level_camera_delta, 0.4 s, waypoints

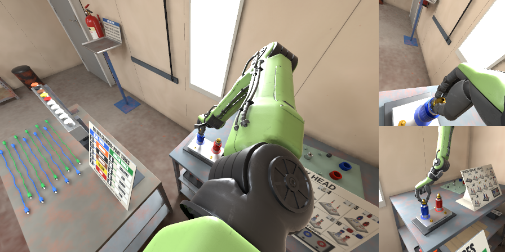R 67 654 518, -6 100 -2, -18 1 98, 11, tips 15 31 124, 24 55 124, 6 59 126, -10 43 56. Base. Head -52 50. Camera 1641, 0 77 64, 100 0 0

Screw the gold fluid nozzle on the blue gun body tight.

R501500499500500500504t500497500i500503500m500502500r500500500 B500500500
